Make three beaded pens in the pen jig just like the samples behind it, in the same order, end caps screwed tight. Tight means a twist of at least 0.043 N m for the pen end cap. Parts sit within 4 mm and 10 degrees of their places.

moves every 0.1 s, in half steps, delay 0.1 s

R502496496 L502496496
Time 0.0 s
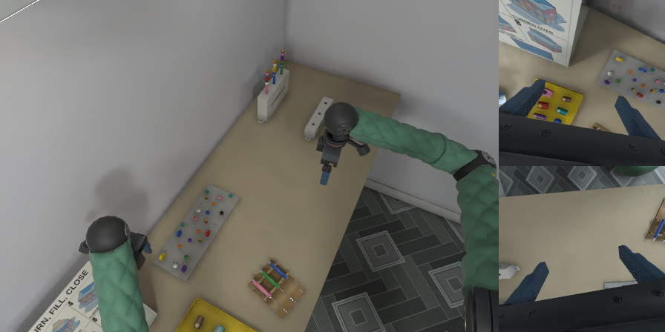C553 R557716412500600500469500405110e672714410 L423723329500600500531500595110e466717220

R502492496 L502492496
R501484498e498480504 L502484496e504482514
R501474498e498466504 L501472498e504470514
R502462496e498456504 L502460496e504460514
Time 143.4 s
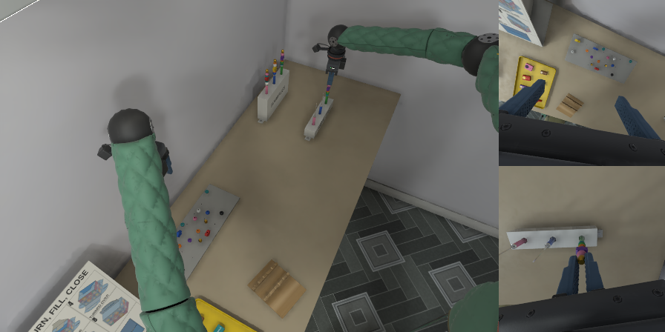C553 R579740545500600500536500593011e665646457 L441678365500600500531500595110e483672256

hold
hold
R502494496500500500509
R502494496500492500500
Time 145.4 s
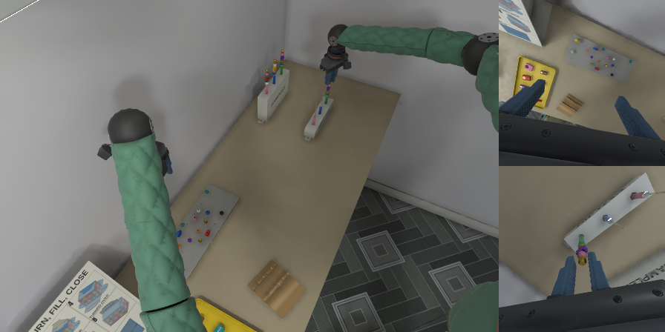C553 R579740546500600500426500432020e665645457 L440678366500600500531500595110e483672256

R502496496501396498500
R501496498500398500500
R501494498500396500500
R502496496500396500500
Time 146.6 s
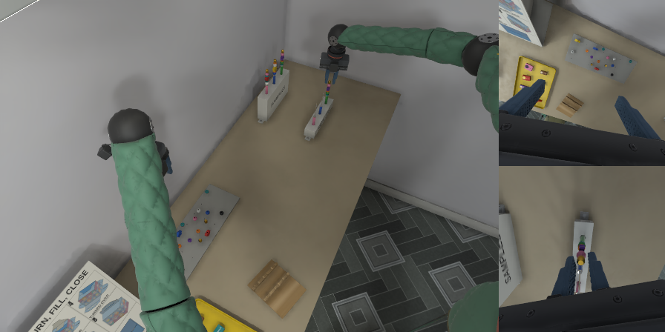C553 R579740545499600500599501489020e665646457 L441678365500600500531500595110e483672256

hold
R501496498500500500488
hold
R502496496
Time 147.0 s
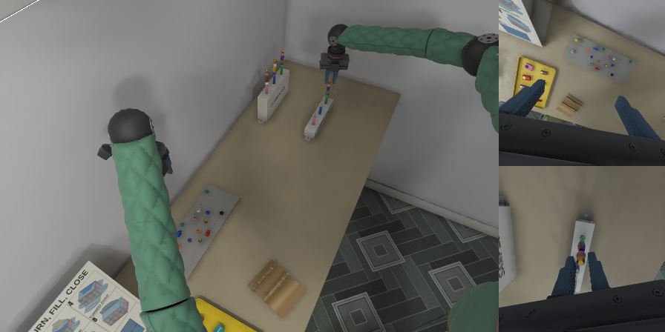C553 R579740545499600500600501493015e665646457 L441678365500600500531500595110e483672256

hold
R502494496502508501500
R502494496500544500500
R502494496500582500500
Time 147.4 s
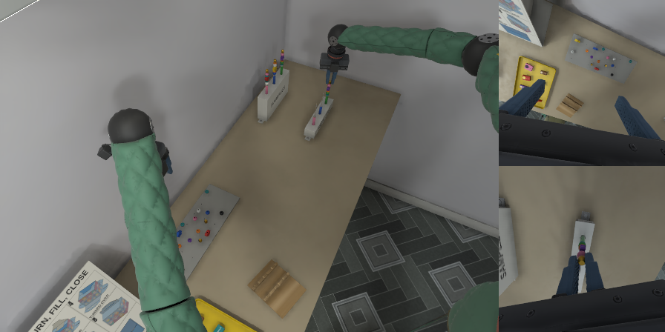C553 R579740545499600500599501487012e665646457 L441678366500600500531500595110e483672256

R502496496500600500500
R501496498500604500500
R501496498500602500500
R502496496500602500500e469516504
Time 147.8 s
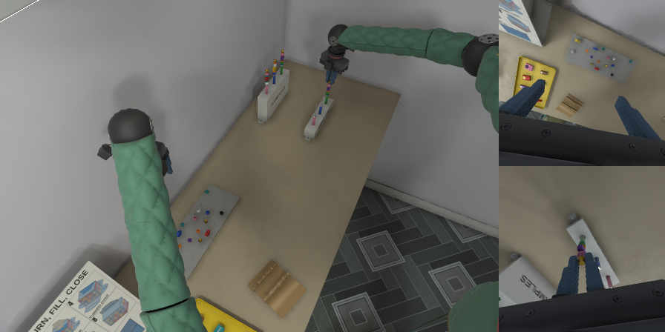C553 R579740545499600500563501422012e665646457 L441678365500600500531500595110e483672256

R502496496500602500500
R501494498500602500500
R502496496500604500500
R502496496500602500500
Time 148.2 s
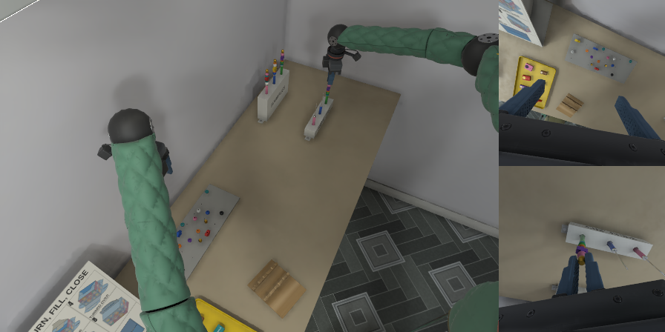C553 R579740545500600500490500400012e665646457 L441678365500600500531500595110e483672256

R502496496500604500500
R501494498500602500500
R501494498502602501500
R502496496501602503500
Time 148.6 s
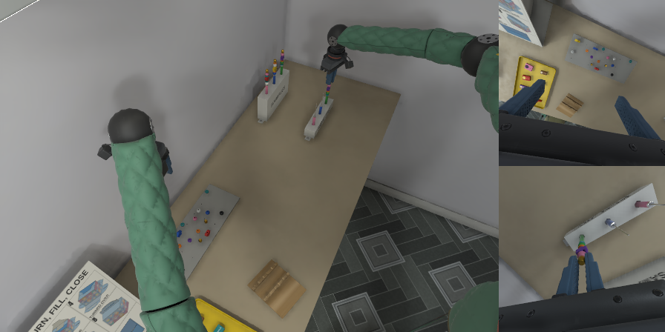C553 R579740546501600500422501437012e665646457 L441678366500600500531500595110e483672256

R502496496499602502500e472512501
R502494496500604500500
R499494497500604500500
R501496498500604500500
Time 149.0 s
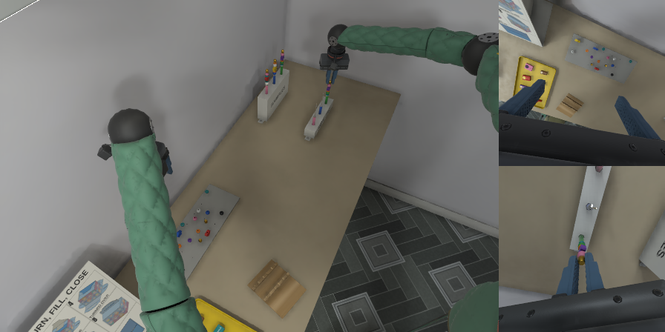C553 R579740545501600500401501510012e665645457 L441678365500600500531500595110e483672256

R502496496500604500500
R502496496502604501500
R502496496502604501500
R502496496501604503500
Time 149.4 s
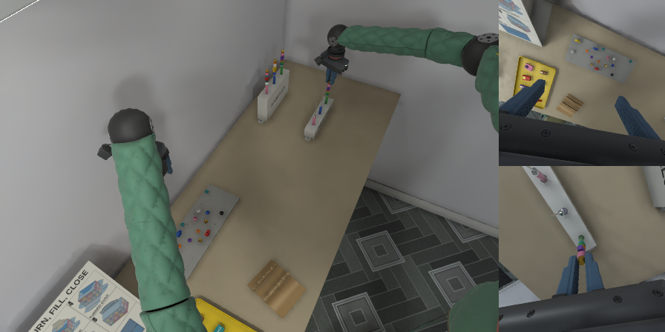C553 R579740545501600500437500578012e665645457 L441678366500600500531500595110e483672256

R502496496501604503500
R502496496500604500500
R501496498500602500500
R501496498500596500500
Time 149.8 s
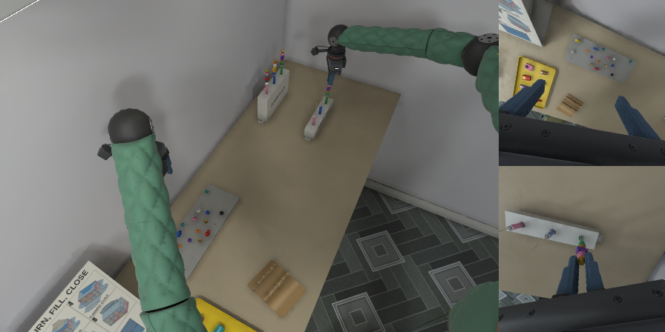C553 R579740545500600500511500599012e665646457 L441678365500600500531500595110e483672256

R502494496500558500500e469514504
R502494496500520500500
hold
hold
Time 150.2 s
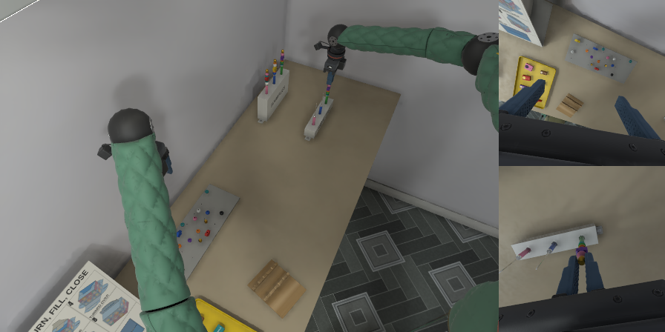C553 R579740545500600500545500589012e665645457 L441678366500600500531500595110e483672256

R502496496502500501514
R502496496500500500508
R502494496500500500500
R501494498
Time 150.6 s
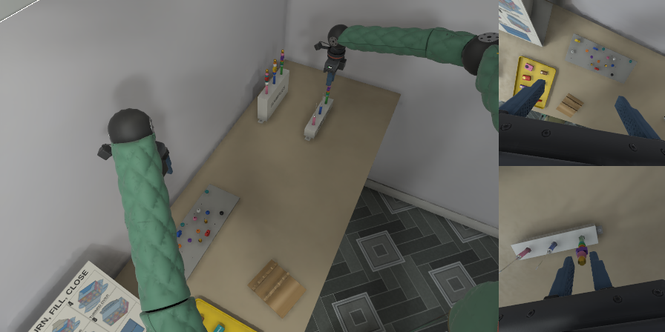C553 R579740545500600500545500589021e665645457 L441678365500600500531500595110e483672256

R503494499500492500500
R502496496500456500500
R502496496500418500500
R502496496500402500500
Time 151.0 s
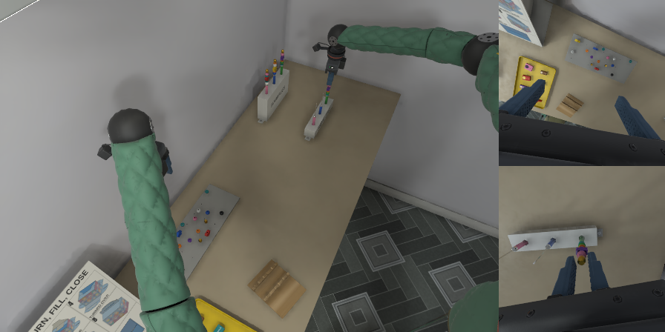C553 R579740545500600500523500597020e665645457 L440678366500600500531500595110e483672256

R501494498502398501500
R501494498502396501500
R502496496500398500500
R502496496500396500500
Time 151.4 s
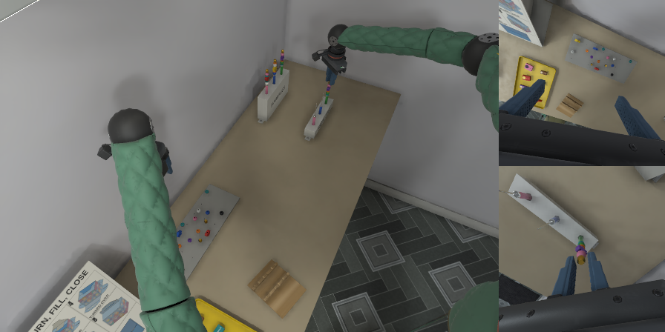C553 R579740546500600500448500585020e665645457 L441678365500600500531500595110e483672256

R501494498500398500500
R502494496500398500500
R502496496500398500500e469516504
R501496498502398501500
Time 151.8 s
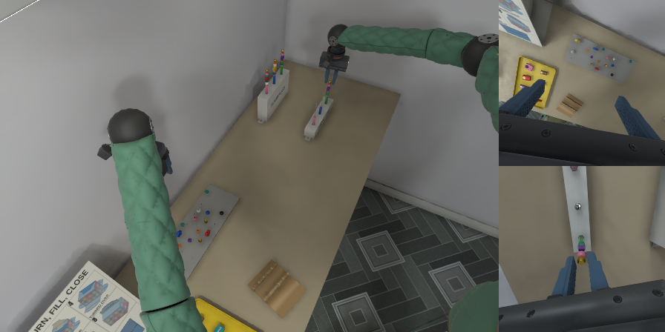C553 R579740545500600500403500524020e665646457 L440678366500600500531500595110e483672256

R499492497502396501500
R503496495501396498500
R502496496501398498500
R501496498500396500500
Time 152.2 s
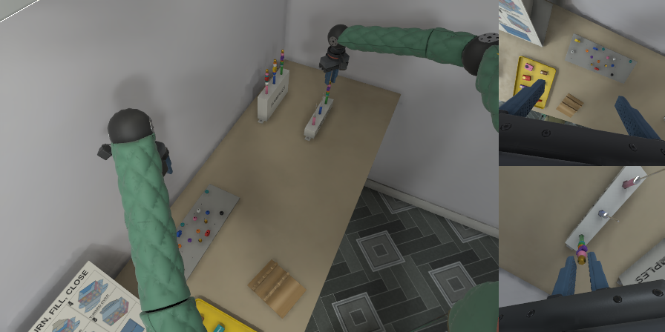C553 R579740545500600500415500448020e665645457 L441678365500600500531500595110e483672256

R501496498500398500500
R502496496500398500500
R502494496500398500500
R503494499502396501500
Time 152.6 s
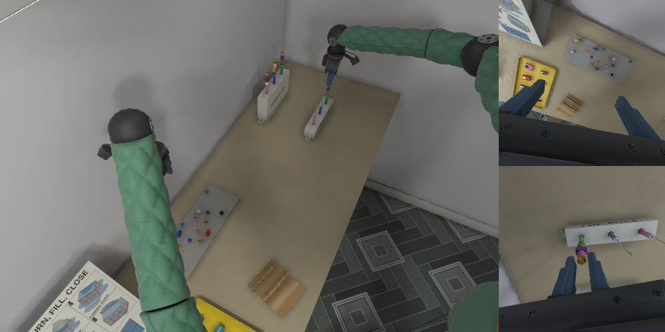C553 R579740545500600500476500403020e665646457 L440678366500600500531500595110e483672256

R504496497502396501500e470518505
R504496497501398498500
R499494497500398500500
R500496496500400500500
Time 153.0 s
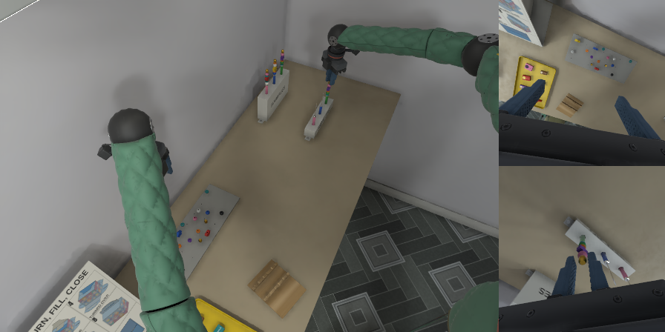C553 R579740545500600500552500415020e665646457 L441678365500600500531500595110e483672256

R502496496502398501500
R504496497502398501500
R504494497500404500500e469516504
R502494496500440500500
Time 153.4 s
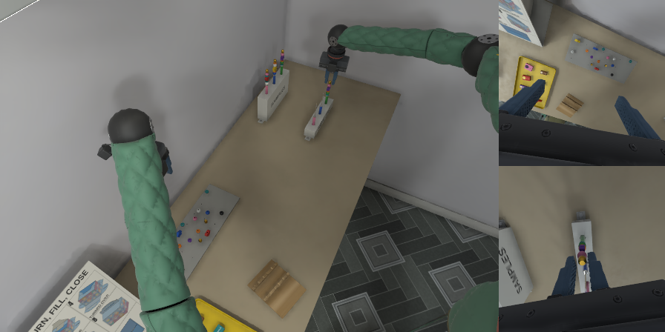C553 R579740545499600500597501476020e665646457 L441678366500600500531500595110e483672256

R499494497502480501500
hold
R502494496500502500488
hold
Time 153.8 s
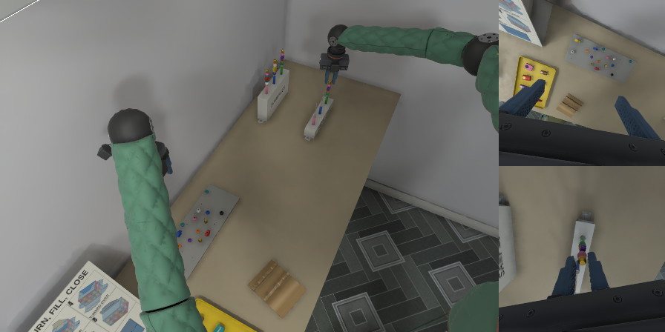C553 R579740545499600500600501494020e665645457 L440678365500600500531500595110e483672256

R501496498500500500500
R501496498
R502496496500508500500
R502496496500544500500
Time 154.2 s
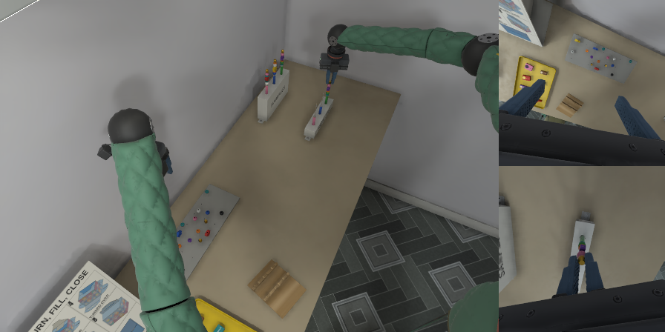C553 R579740545500600500600500492011e665646457 L441678365500600500531500595110e483672256

R502496496500582500500
R501496498500600500500
R502496496500602500500
R502496496502602501500
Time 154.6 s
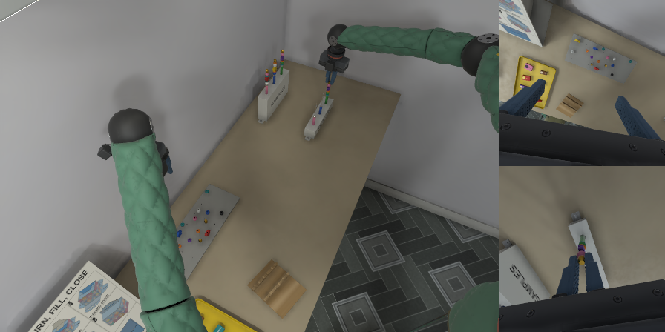C553 R579740545500600500577500437011e665646457 L441678366500600500531500595110e483672256

R504496497502604501500
R502496496500602500500
R502496496500604500500
R501496498500604500500e470518502
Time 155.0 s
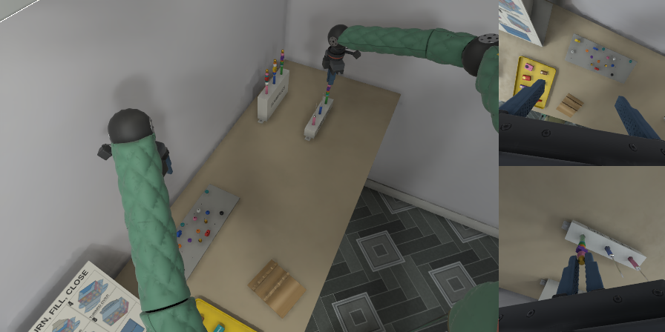C553 R579740545500600501510501401011e665646457 L441678365500600500531500595110e483672256

R501496498499606502500
R501496498499602502500
R502496496500602500500
R502496496500604500500
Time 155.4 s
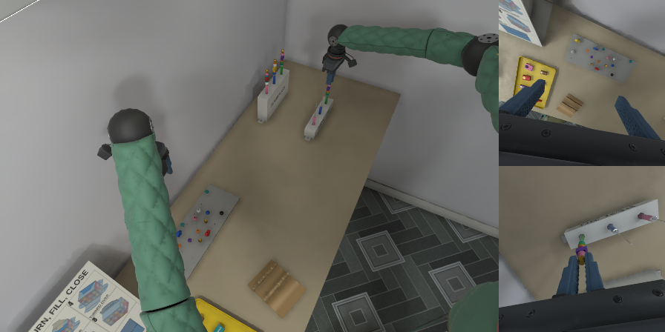C553 R579740546500600500436500423011e665646457 L440678366500600500531500595110e483672256

R502496496500602500500
R502496496500602500500
R502496496499602502500e471514503
R502496496501600503500
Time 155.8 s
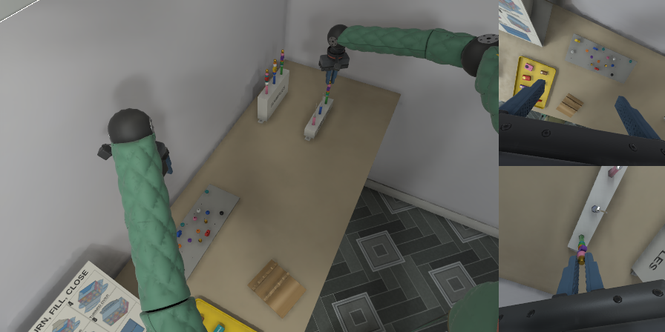C553 R579740545501600500400501491011e665646457 L441678365500600500531500595110e483672256

R501496498502602501500
R501496498500604500500
R502496496500602500500
R502496496500604500500
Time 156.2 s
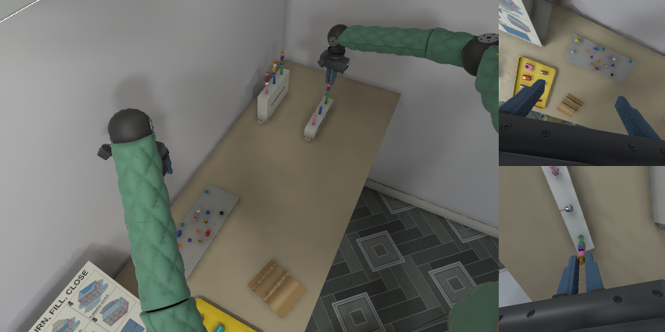C553 R579740546500600500423500564011e665646457 L441678365500600500531500595110e483672256

R502496496500604500500
R501496498499604502500
R501496498502604501500
R502496496502604501500e470512505
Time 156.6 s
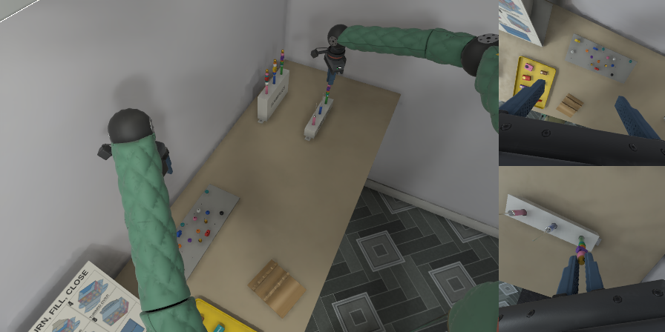C553 R579740546500600499490501600011e665646457 L441678366500600500531500595110e483672256

R502496496500596500500
R501496498500558500500
R502496496500522500500
hold
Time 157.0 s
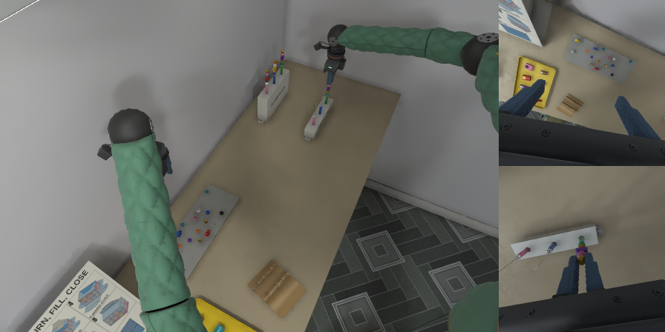C553 R579740545500600500545500589011e664645457 L441678365500600500531500595110e483672256

hold
R502494496500500500514
R502494496500500500509
hold
hold
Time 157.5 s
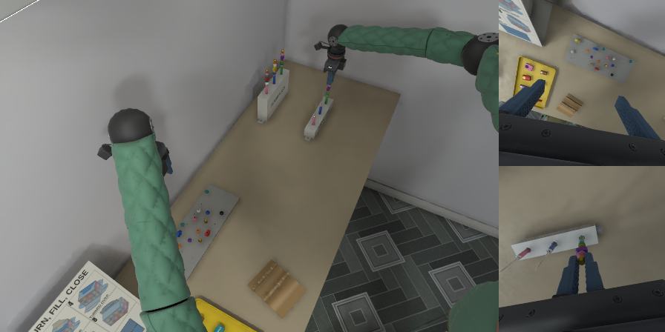C553 R579740545500600500545500589020e665645457 L441678366500600500531500595110e483672256

R501494498502492501500
R501494498502454501500
R502496496500414500500
R502496496500396500500
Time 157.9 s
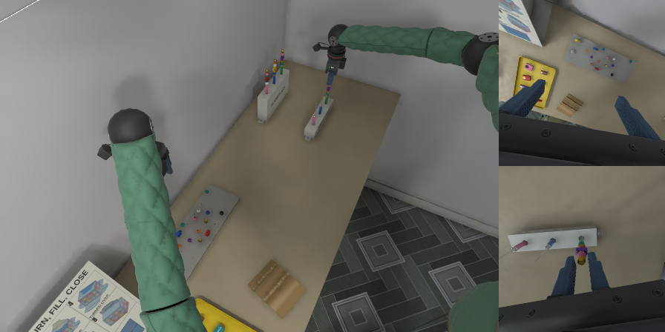C553 R579740546500600500523500597020e665645457 L441678365500600500531500595110e483672256

R502496496500390500500
R502496496500390500500
R501496498500394500500
R502496496500392500500
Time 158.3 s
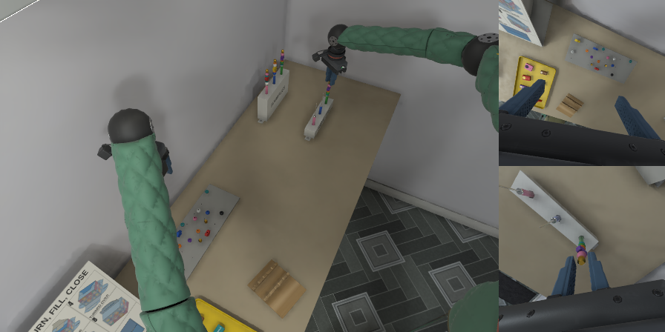C553 R579740545500600500444500583020e665645457 L441678366500600500531500595110e483672256

R502496496502390501500
R502494496502394501500
R502494496501392498500e469518504
R502496496501390498500
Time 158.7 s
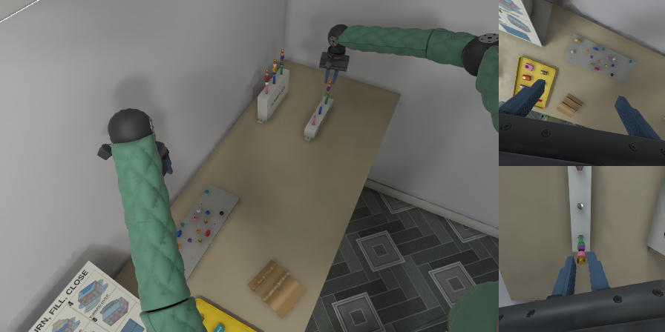C553 R579740545500600500401500516020e665646457 L441678365500600500531500595110e483672256

R501494498500390500500
R504496497500392500500
R501494498500392500500
R501494498500392500500
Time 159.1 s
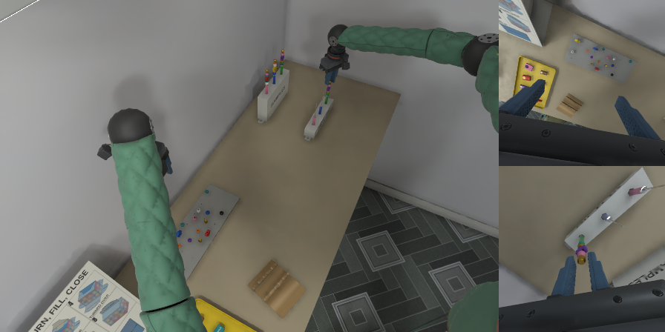C553 R579740545500600500422500438020e665646457 L440678366500600500531500595110e483672256

R502496496500390500500
R502496496502392501500e470514505
R501496498502392501500
R501492498500394500500
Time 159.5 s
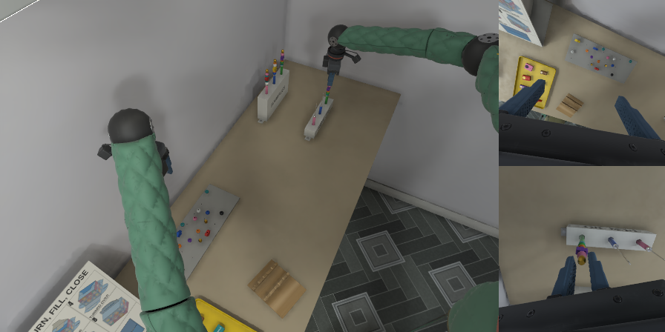C553 R579740545500600501494501400020e665646457 L441678366500600500531500595110e483672256

R503496495501392498500
R502496496502394501500
R501496498500390500500
R504496497500390500500
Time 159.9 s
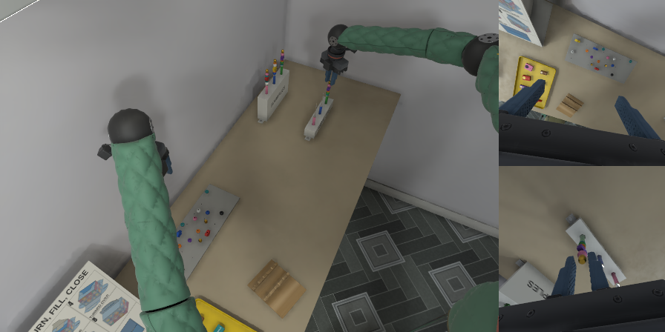C553 R579740545499600500568501427020e665646457 L440678365500600500531500595110e483672256

R502496496500390500500
R502494496502392501500
R502496496502392501500
R504496497500392500500e470514502
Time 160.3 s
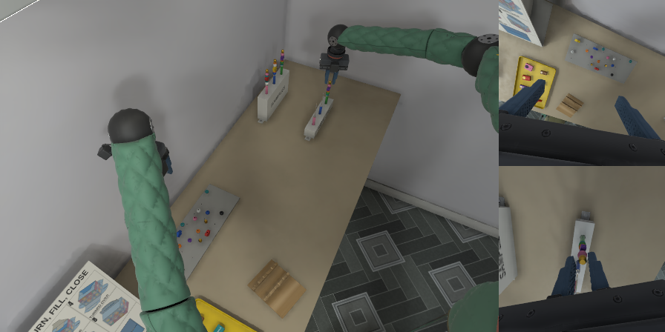C553 R579740545499600500600501501020e665646457 L441678366500600500531500595110e483672256

R501496498500398500500
R499492497502436501500
R502496496
R504494497500498500500
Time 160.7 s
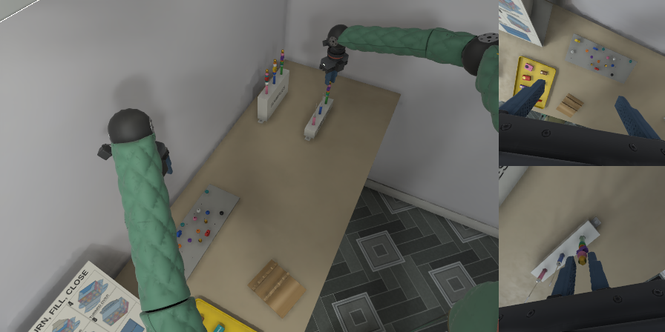C553 R579740545499600500582500557020e665645457 L440678366500600500531500595110e483672256

R502496496500500500488
hold
hold
hold
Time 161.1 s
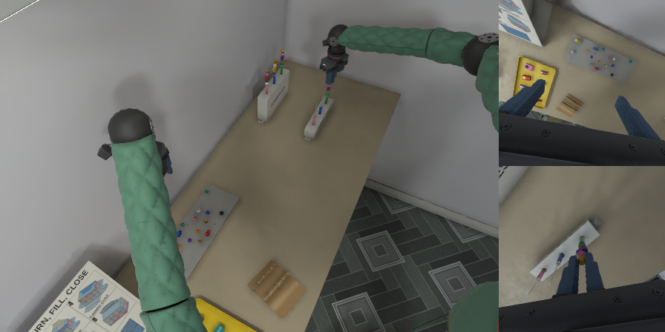C553 R579740545499600500582500557011e665645457 L441678365500600500531500595110e483672256

R501494498500508500500
R502494496500544500500
R502496496500582500500
R502496496500600500500
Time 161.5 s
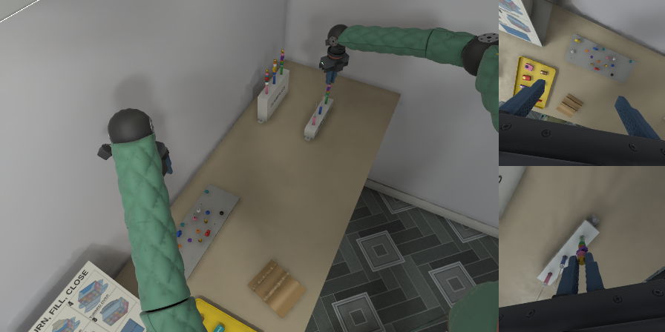C553 R579740545500600500593500537011e665645457 L440678366500600500531500595110e483672256

R502496496500602500500
R501494498500604500500
R501494498500604500500
R501494498500602500500
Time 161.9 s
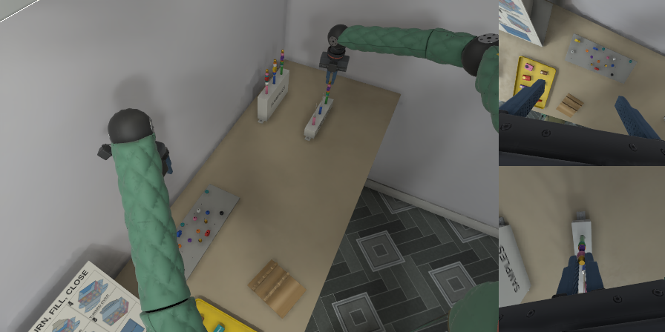C553 R579740545500600500592500460011e665646457 L441678365500600500531500595110e483672256

R502496496502602501500
R502496496502604501500
R501494498500602500500e467514503
R501494498500604500500
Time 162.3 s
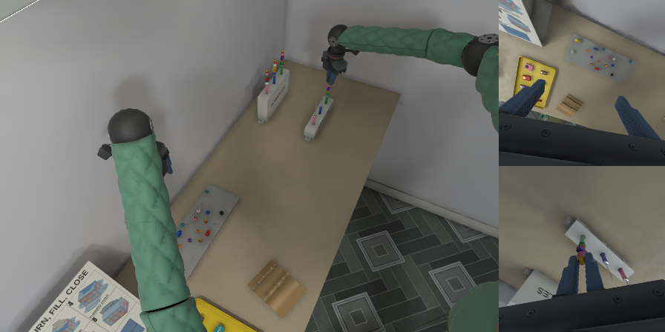C553 R579740545500600501537501407011e665646457 L441678365500600500531500595110e483672256

R499494497500602500500
R502496496500604500500
R502496496501604503500
R502496496501604503500
